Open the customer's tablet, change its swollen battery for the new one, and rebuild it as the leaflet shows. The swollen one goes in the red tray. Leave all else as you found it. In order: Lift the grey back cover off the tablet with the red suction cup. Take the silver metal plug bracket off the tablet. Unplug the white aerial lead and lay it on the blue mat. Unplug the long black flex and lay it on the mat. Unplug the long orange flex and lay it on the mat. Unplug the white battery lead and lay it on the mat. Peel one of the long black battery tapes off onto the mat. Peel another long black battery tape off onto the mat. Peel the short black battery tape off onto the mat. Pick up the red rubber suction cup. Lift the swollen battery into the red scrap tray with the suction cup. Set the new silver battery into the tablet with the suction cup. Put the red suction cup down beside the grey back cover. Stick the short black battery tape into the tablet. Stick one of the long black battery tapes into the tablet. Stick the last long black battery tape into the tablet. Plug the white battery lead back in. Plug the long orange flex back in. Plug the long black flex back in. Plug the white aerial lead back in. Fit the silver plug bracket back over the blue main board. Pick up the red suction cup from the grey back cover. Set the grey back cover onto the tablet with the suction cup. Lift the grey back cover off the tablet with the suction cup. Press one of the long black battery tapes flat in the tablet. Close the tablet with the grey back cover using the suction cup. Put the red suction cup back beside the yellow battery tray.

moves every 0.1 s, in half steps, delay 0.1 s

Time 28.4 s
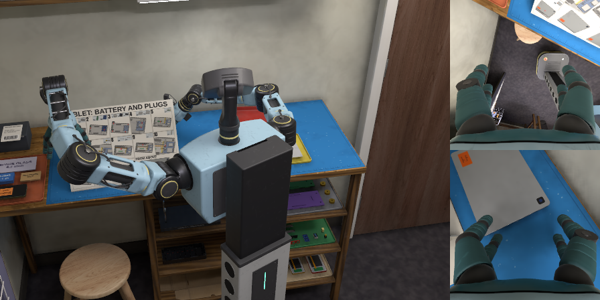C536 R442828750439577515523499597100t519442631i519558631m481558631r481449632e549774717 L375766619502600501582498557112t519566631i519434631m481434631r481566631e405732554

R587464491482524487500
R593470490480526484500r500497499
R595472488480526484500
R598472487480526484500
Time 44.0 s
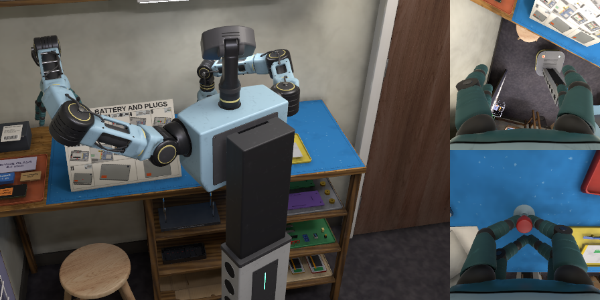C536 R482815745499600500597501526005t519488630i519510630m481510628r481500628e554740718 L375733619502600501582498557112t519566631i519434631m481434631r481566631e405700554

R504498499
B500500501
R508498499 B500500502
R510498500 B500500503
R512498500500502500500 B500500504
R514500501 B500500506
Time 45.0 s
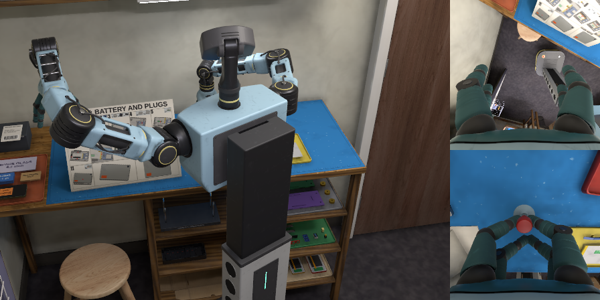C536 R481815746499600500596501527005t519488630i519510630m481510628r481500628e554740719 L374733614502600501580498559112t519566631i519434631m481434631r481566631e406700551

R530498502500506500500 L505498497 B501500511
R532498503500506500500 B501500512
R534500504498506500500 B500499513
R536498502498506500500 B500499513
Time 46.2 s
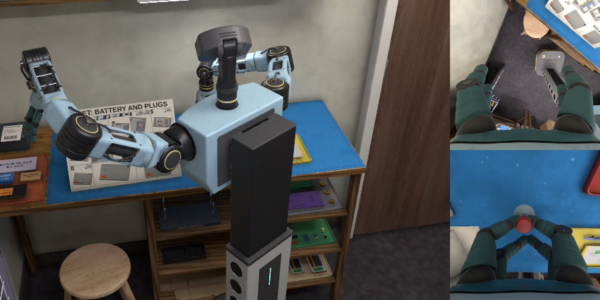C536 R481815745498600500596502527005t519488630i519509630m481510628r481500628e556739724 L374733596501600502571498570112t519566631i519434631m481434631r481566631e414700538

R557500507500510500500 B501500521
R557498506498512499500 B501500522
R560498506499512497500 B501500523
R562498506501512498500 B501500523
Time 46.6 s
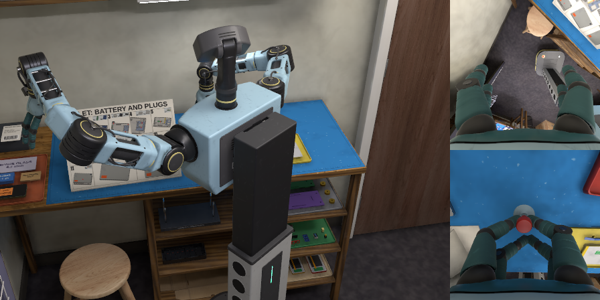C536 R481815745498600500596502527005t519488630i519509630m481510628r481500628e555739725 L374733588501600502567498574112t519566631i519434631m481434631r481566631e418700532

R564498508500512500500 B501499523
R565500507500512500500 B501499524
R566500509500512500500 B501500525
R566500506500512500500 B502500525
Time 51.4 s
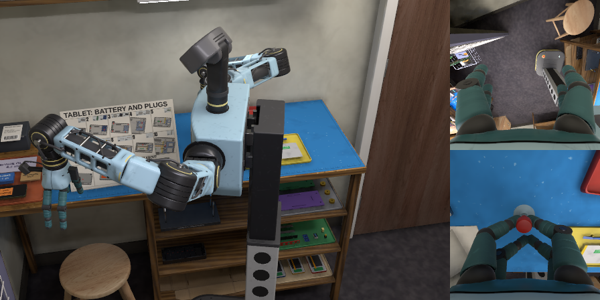C536 R482815745498600500597502526005t519488630i519509630m481510628r481500628e550735712 L406733511500600502510498599112t519566631i519434631m481434631r481566631e474700492

E493500
E471501
E438503
E407505
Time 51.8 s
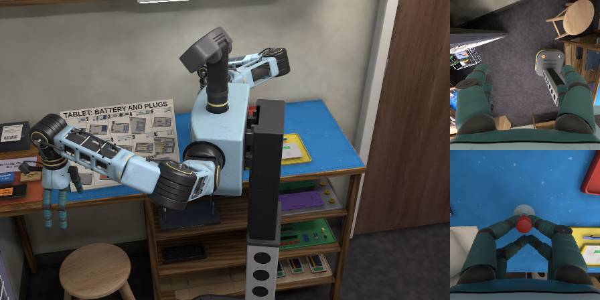C536 R482815746498600500597502526005t519488630i519509630m481510628r481500628e550735712 L406733511500600502510498599112t519566631i519434631m481434631r481566631e474700492

E388506
E389506
E409505
E443503
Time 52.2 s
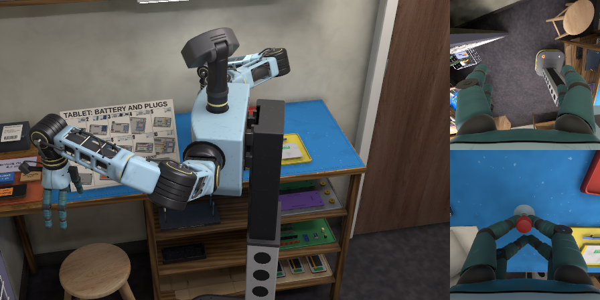C536 R482815746498600500597502526005t519488630i519509630m481510628r481500628e550735712 L406733511500600502510498599112t519566631i519434631m481434631r481566631e474700492

hold
hold
hold
hold
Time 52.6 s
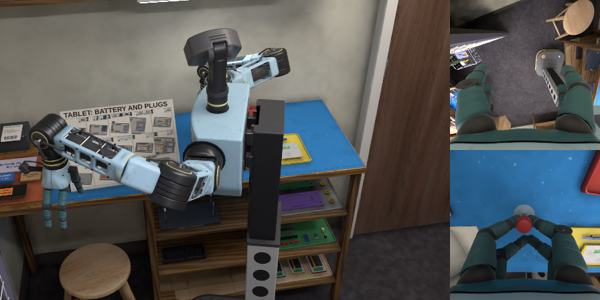C536 R482815746498600500597502526005t519488630i519509630m481510628r481500628e550735712 L406733511500600502510498599112t519566631i519434631m481434631r481566631e474700492

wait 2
R479502504
R455504509
R432506517
R417506522e436516556
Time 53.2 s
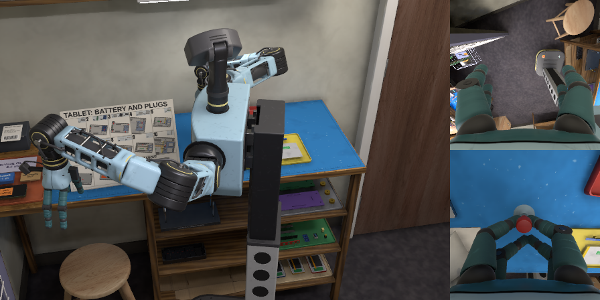C536 R477815747499600500597502526005t519488630i519509630m481510628r481500628e546736716 L406733511500600502510498599112t519566631i519434631m481434631r481566631e474700492

R409506525e425518555
R403506525e419518555
R401508524500502500500e414512551
R401508519e409510547
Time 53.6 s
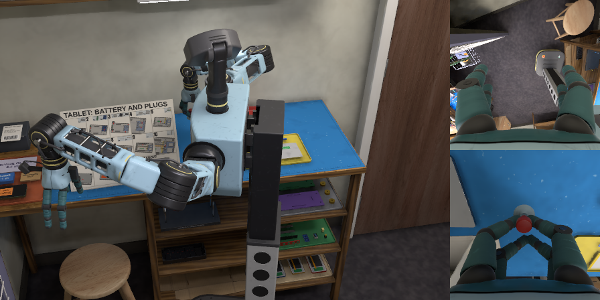C536 R459817752499600499597501526005t519488630i519509630m481510628r481500628e533739726 L406733511500600502510498599112t519566631i519434631m481434631r481566631e474700492

R400508511
R400508500
R401508489
R401510483
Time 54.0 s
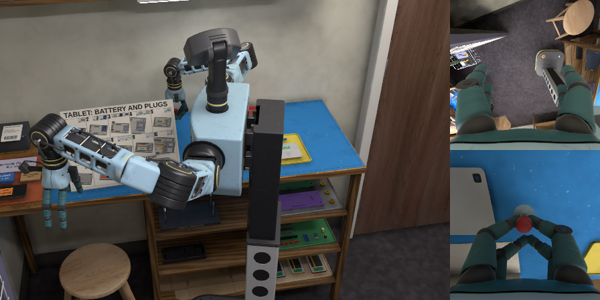C536 R445818752499600499597501525005t519488630i519509630m481510628r481500628e517739732 L406733511500600502510498599112t519566631i519434631m481434631r481566631e474700492

R402510476
R402510475
R400510474
R400510474
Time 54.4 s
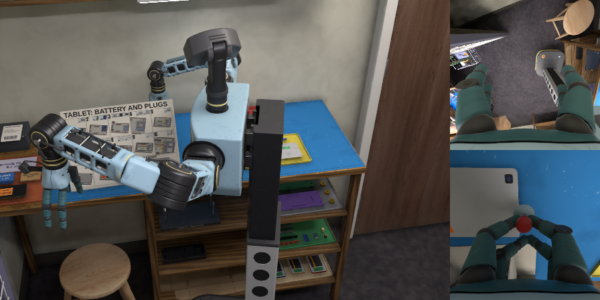C536 R428820749499600499597501525005t519488630i519509630m481510628r481500628e501739735 L406733511500600502510498599112t519566631i519434631m481434631r481566631e474700492

R400510474
R404510475
R409508475
R417508476e415502480
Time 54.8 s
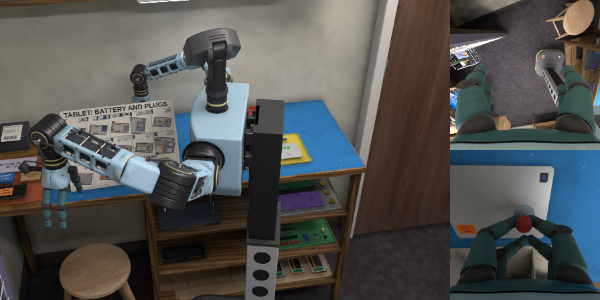C536 R412822745499600499597501525005t519488630i519509630m481510628r481500628e485740733 L406733511500600502510498599112t519566631i519434631m481434631r481566631e475700492

R429506479
R442504484
R463502489
hold
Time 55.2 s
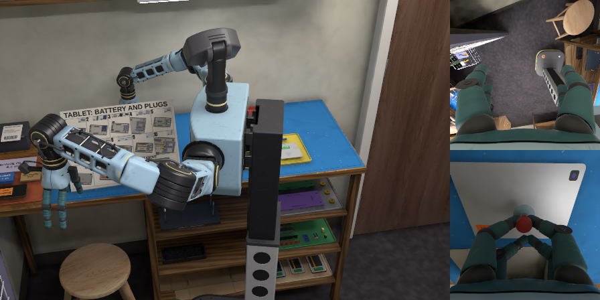C536 R401823742499600499597501525005t519488630i519509630m481510628r481500628e474741730 L406733511500600502510498599112t519566631i519434631m481434631r481566631e475700492

R496500498
hold
hold
hold
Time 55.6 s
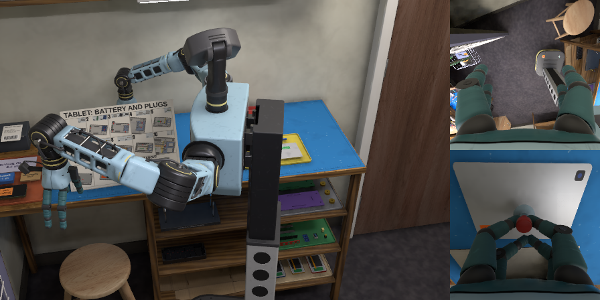C536 R400824742499600499597501525005t519488630i519509630m481510628r481500628e474741730 L406733511500600502510498599112t519566631i519434631m481434631r481566631e475700492

R501508498
R501518498499500502500
R502526496
R502528496
R502530496
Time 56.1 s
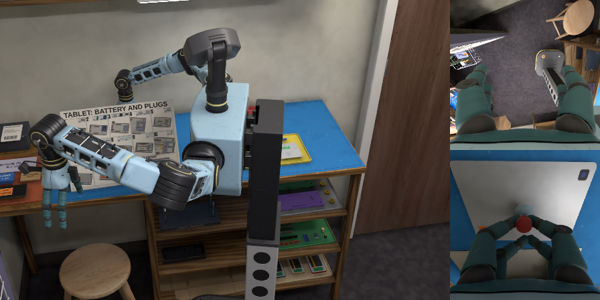C536 R400827742498600499597502525005t519488630i519509630m481510628r481500628e473742729 L406733511500600502510498599112t519566631i519434631m481434631r481566631e475700492

R502528496
R502518496
hold
R503502499
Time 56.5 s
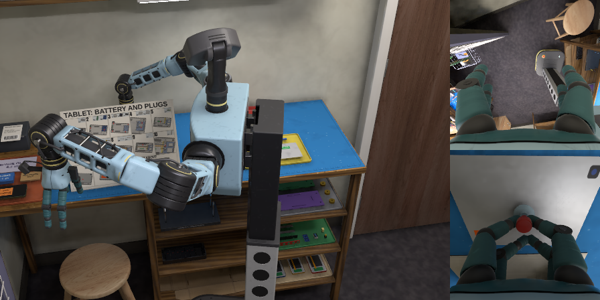C536 R400831741498600499597502525005t519488630i519509630m481510628r481500628e472744729 L406733511500600502510498599112t519566631i519434631m481434631r481566631e475700492

hold
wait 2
R500502500
hold
R500504500
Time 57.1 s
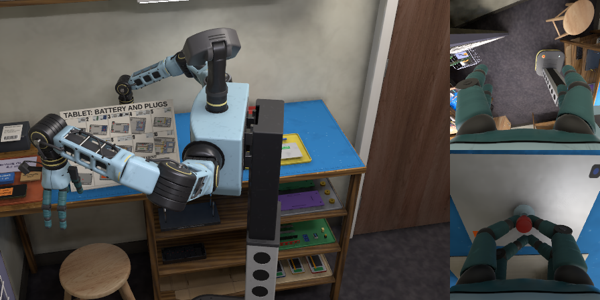C536 R400831741498600499597502525005t519488630i519509630m481510628r481500628e471744729 L406733511500600502510498599112t519566631i519434631m481434631r481566631e475700492

R503504499
R503504499
R503504499
R502504501
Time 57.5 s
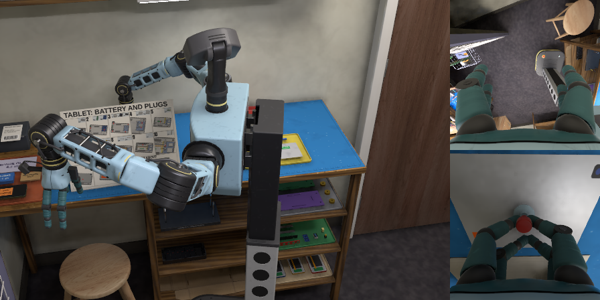C536 R400832741498600499597502525005t519488630i519509630m481510628r481500628e471744728 L406733511500600502510498599112t519566631i519434631m481434631r481566631e475700492

R502504501
R503504499
R503504499
R503504499
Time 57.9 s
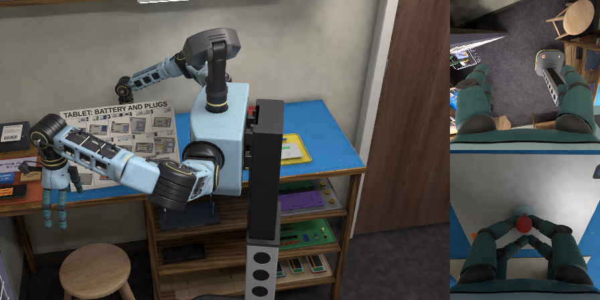C536 R400833742498600499597502525005t519488630i519509630m481510628r481500628e471745728 L406733511500600502510498599112t519566631i519434631m481434631r481566631e475700492

R503504499
R502506501
R503498499
hold
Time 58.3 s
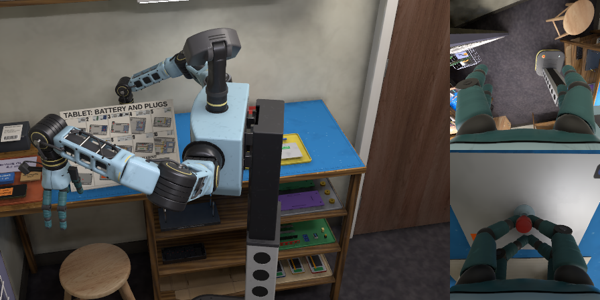C536 R400833741498600499597502525005t519488630i519509630m481510628r481500628e471745728 L406733511500600502510498599112t519566631i519434631m481434631r481566631e475700492

hold
hold
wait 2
R503502499
R503506499
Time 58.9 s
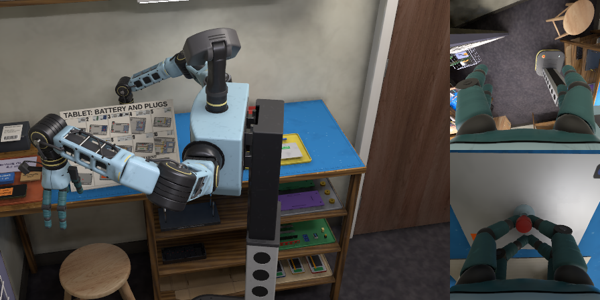C536 R400833741498600499597502525005t519488630i519509630m481510628r481500628e471745728 L406733511500600502510498599112t519566631i519434631m481434631r481566631e475700492

R503510499
R503512499
hold
R502510501
hold
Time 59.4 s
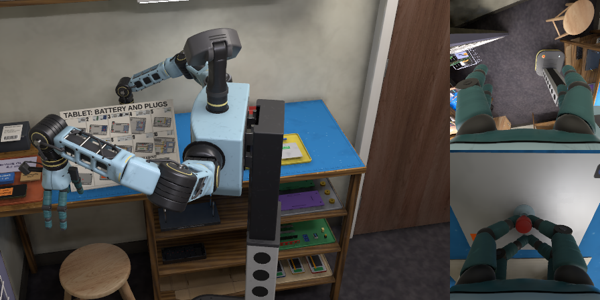C536 R400834741498600500597502525004t519488630i519509630m481510628r481500628e471745728 L406733511500600502510498599112t519566631i519434631m481434631r481566631e474700492

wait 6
R503510499
hold
hold
R502504501
R502506501
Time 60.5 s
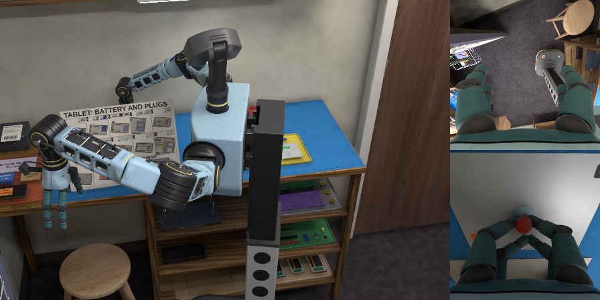C536 R400834741498600500597502525005t519488630i519509630m481510628r481500628e471745728 L406733511500600502510498599112t519566631i519434631m481434631r481566631e474700492

hold
R502504501
R502502501
R502500501
hold
R502498501
hold
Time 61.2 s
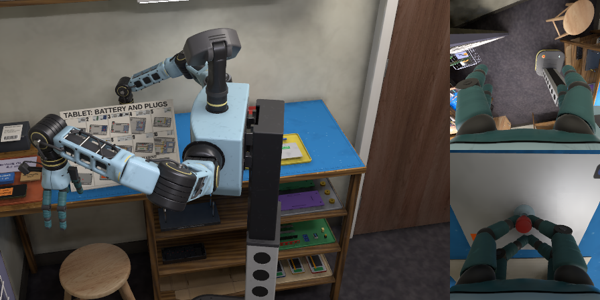C536 R400833742498600499597502525005t519488630i519509630m481510628r481500628e471745728 L406733511500600502510498599112t519566631i519434631m481434631r481566631e475700492

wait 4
R503498499
R501496498
hold
R501494498
hold
R503492499
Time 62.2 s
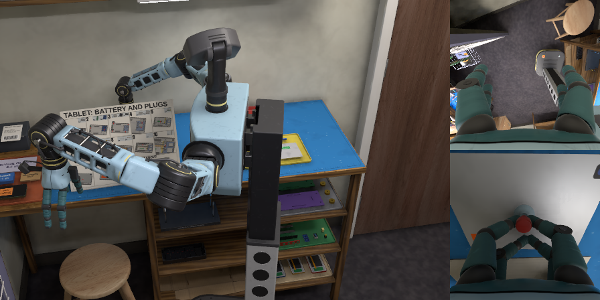C536 R400833742498600499597502525005t519488630i519509630m481510628r481500628e471745728 L406733511500600502510498599112t519566631i519434631m481434631r481566631e475700492

hold
hold
hold
hold
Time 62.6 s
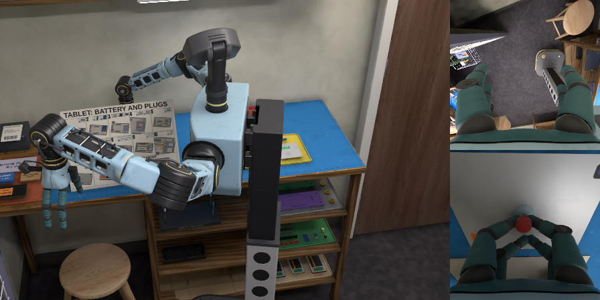C536 R400832741498600499597502525005t519488630i519509630m481510628r481500628e471744728 L406733511500600502510498599112t519566631i519434631m481434631r481566631e475700492

hold
R503484499
R503468499
R506454500
R510450502
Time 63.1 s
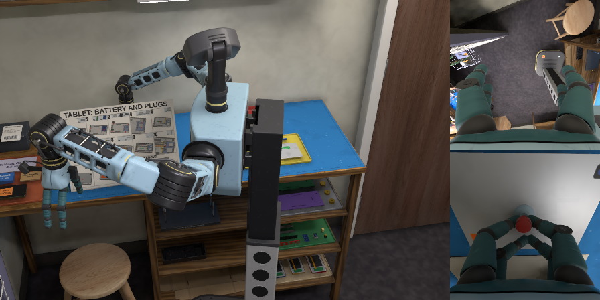C536 R400829742498600499597502525005t519488630i519509630m481510628r481500628e473743729 L406733511500600502510498599112t519566631i519434631m481434631r481566631e475700492

R522456505501498498500
R535466510
R551478513
R559486514
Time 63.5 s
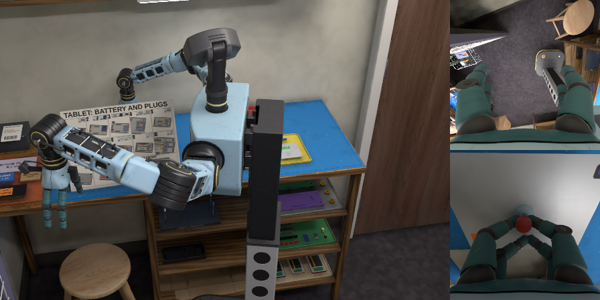C536 R403823743498600500597502526005t519488630i519509630m481510628r481500628e479741732 L406733511500600502510498599112t519566631i519434631m481434631r481566631e475700492

R566492514
R567496515
R569498516
R569498516
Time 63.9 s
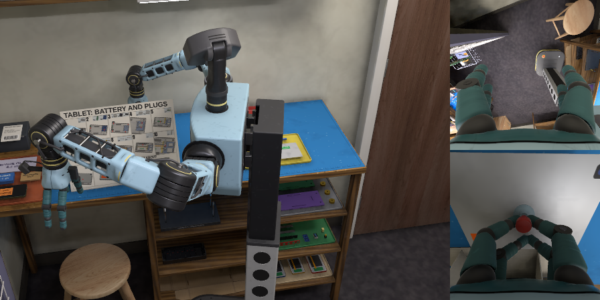C536 R414822745498600500597502526005t519488630i519509630m481510628r481500628e489740734 L406733511500600502510498599112t519566631i519434631m481434631r481566631e475700492

R569498516
R568498518
R568496518
R568496518
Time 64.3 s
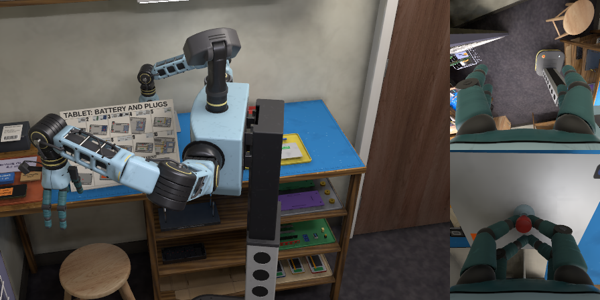C536 R425822748499600500597502526005t519488630i519509630m481510628r481500628e500739735 L406733511500600502510498599112t519566631i519434631m481434631r481566631e475700492

R569496516
R569496516
R569496516
R568496518e559502488
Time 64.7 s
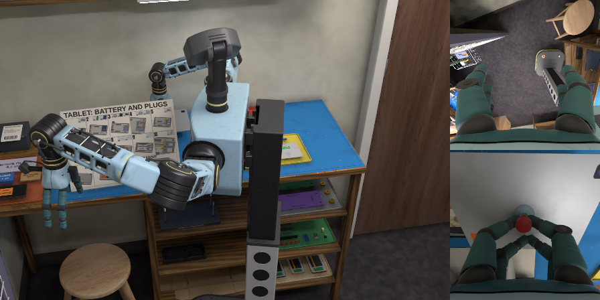C536 R437822751498600500597502526005t519488630i519509630m481510628r481500628e510738734 L406733511500600502510498599112t519566631i519434631m481434631r481566631e474700492

R569496516
R567496515
R567496515
R567496517
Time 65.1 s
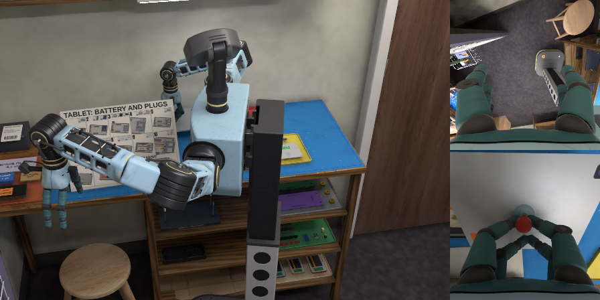C536 R448821754499600499597502526005t519488630i519509630m481510628r481500628e519738732 L406733511500600502510498599112t519566631i519434631m481434631r481566631e474700492

R565496516
R561496515500502500500
R552498511500508500500
R542498509500516500500e530502486 Le501500498
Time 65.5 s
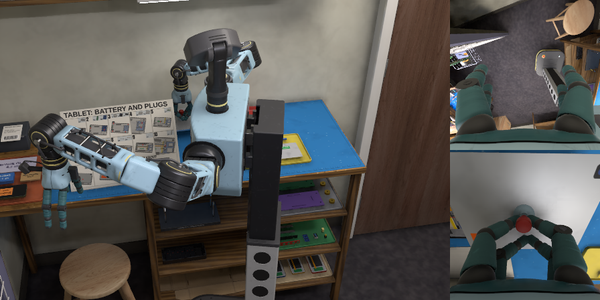C536 R457821756498600499597502526005t519488630i519509630m481510628r481500628e527737729 L406733511500600502510498599112t519566631i519434631m481434631r481566631e474700492

R530498506500522500500
R523498503500526500500
R517500501500528500500
R515498500500530500500
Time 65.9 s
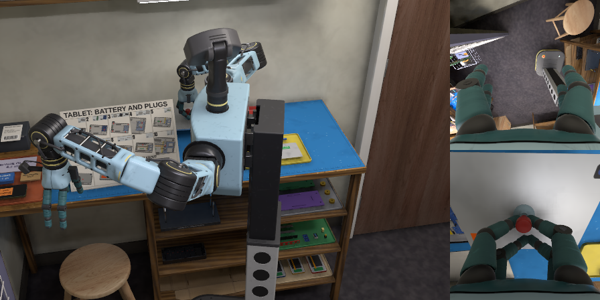C536 R462821758498600499599502514005t519488630i519509630m481510628r481500628e530738727 L406733511500600502510498599112t519566631i519434631m481434631r481566631e474700492

R515498500500532500500
R513498499500532500500
R513498499500530500500
R513498499500530500500
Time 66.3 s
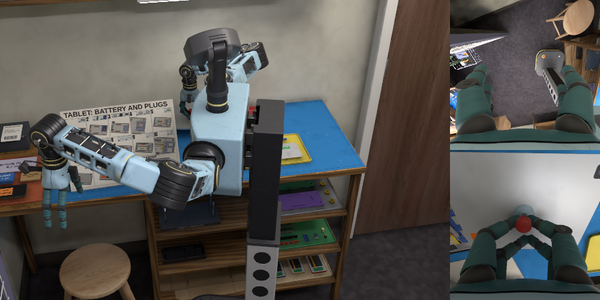C536 R464821759498600500600502494005t519488630i519509630m481510628r481500628e531737727 L406733511500600502510498599112t519566631i519434631m481434631r481566631e474700492

R516498498500530500500e511504494
R516498498500530500500e511504494
R514498497500530500500e511504494
R513498499500530500500e509500495
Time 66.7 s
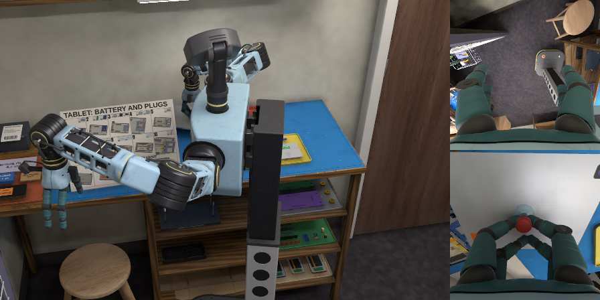C536 R466821759498600500598502479005t519488630i519509630m481510628r481500628e533737726 L406733511500600502510498599112t519566631i519434631m481434631r481566631e474700492

R514500497500530500500e509500495
R514500497500530500500e508500497
R512500492500530500500e509500495
R512500488500530500500e511500494
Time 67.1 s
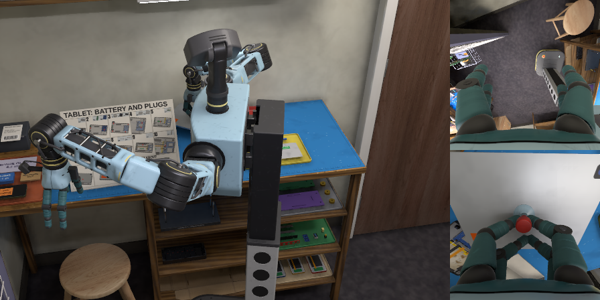C536 R469821760498600500593502462005t519488630i519509630m481510628r481500628e534737725 L406733511500600502510498599112t519566631i519434631m481434631r481566631e474700492

R510500482500530500500
R508500480500530500500
R507500477500530500500
R507502477500530500500
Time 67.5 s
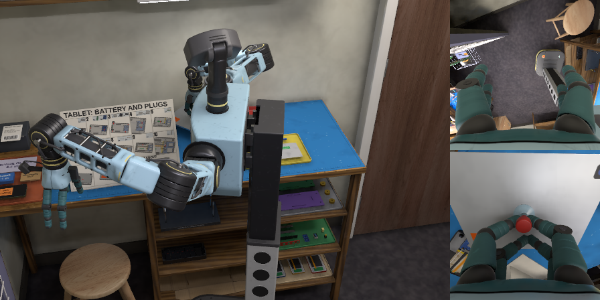C536 R470821757498600500585502447005t519488630i519509630m481510628r481500628e536737724 L406733511500600502510498599112t519566631i519434631m481434631r481566631e474700492

R507502477500530500500
R508502475500530500500
R508502475500530500500e512502492
R508502475500530500500e512504492
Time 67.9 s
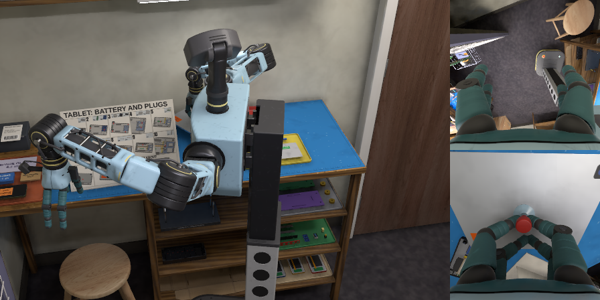C536 R472822754499600501573502431005t519488630i519509630m481510628r481500628e538736723 L406733511500600502510498599112t519566631i519434631m481434631r481566631e474700492

R508502475500530500500e512504492
R508500475498530499500t500523487i500466475
R506502474498530499500
R506502474500530500500
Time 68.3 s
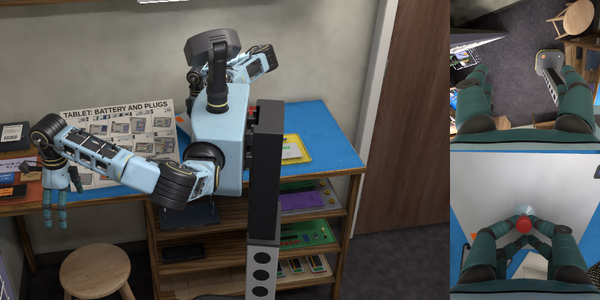C536 R473822750499600501562501421005t519488630i519509630m481510628r481500628e540737721 L406733511500600502510498599112t519566631i519434631m481434631r481566631e474700492

R508502475500530500500
R508502475500530500500
R508502475500532500500
R508504471500530500500e512502492
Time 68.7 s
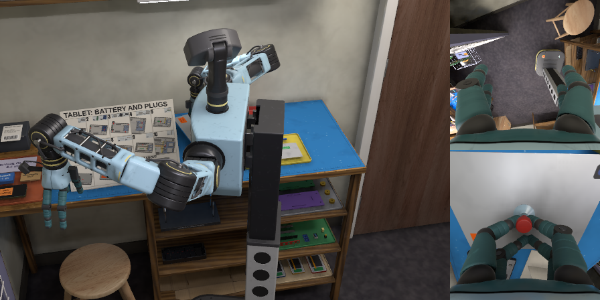C536 R475823747499600501547501412005t519488630i519509630m481510628r481500628e541736720 L406733511500600502510498599112t519566631i519434631m481434631r481566631e474700492

R508504464500524500500e515504489
R510506454500518500500
R513506447500512500500
R514508441498508499500
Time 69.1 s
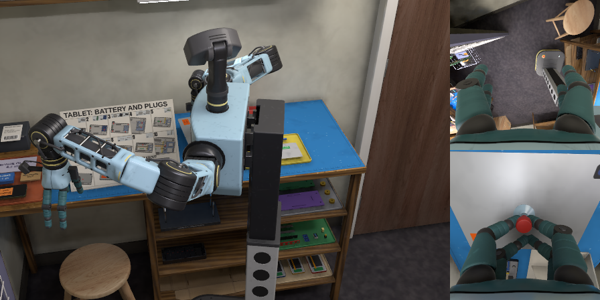C536 R476824741499600502535502406005t519488630i519509630m481510628r481500628e544736718 L406733511500600502510498599112t519566631i519434631m481434631r481566631e474700492

R515510437
R514510434498504499500e514498486
R515512433500504500500e514496486 Le500500500
R517512433500504500500e510488491
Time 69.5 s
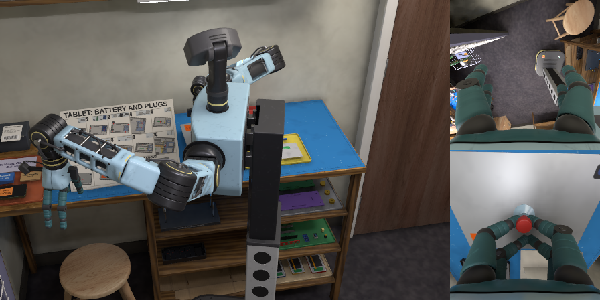C536 R479826729500600501531501405005t519488630i519509630m481510628r481500628e546735716 L406733511500600502510498599112t519566631i519434631m481434631r481566631e474700492

R516510435499504502500e501474498
R516512435498504499500e494476504
R515510439498504499500e491476507
R512510444e487478510
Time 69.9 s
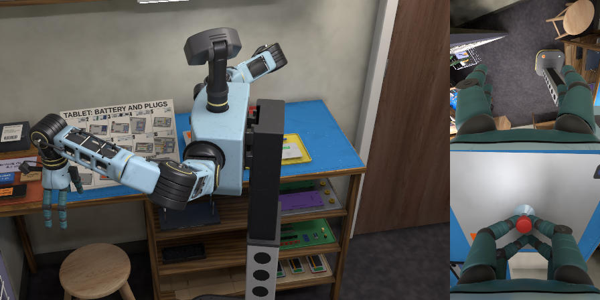C536 R481828720499600502529502404005t519488630i519509630m481510628r481500628e546732716 L406733511500600502510498599112t519566631i519434631m481434631r481566631e474700492

R511508453e487482510
R511508459499502502500
R507504473
hold
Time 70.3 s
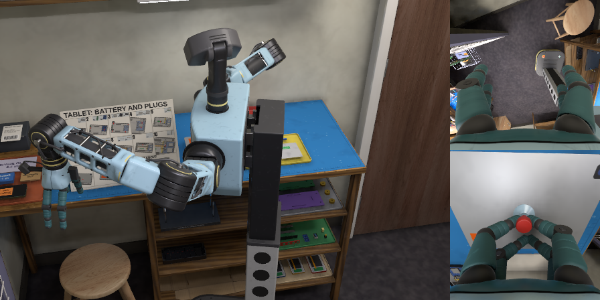C536 R483830712499600501528502404005t519488630i519509630m481510628r481500628e544729717 L406733511500600502510498599112t519566631i519434631m481434631r481566631e474700492

hold
hold
hold
hold
R502504501
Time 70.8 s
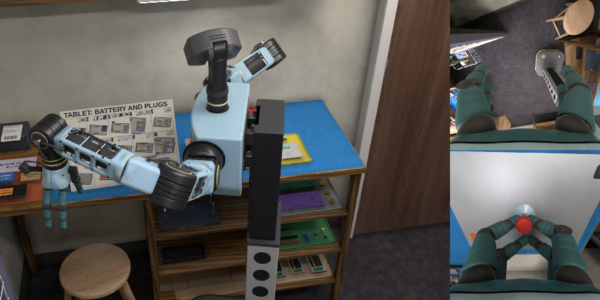C536 R483830711499600501528501404005t519488630i519509630m481510628r481500628e544729717 L406733511500600502510498599112t519566631i519434631m481434631r481566631e474700492

R502508501
R501512498
R501514498
hold
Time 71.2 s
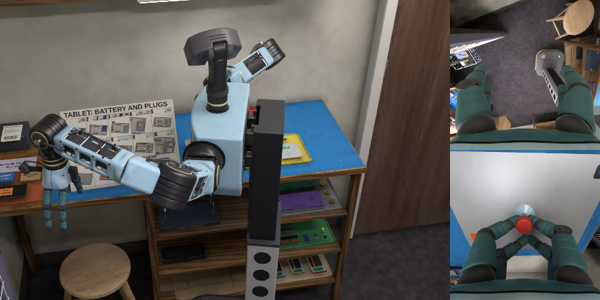C536 R483831711499600501528501404005t519488630i519509630m481510628r481500628e543730718 L406733511500600502510498599112t519566631i519434631m481434631r481566631e474700492

R502504501501500498500
hold
hold
R500500500
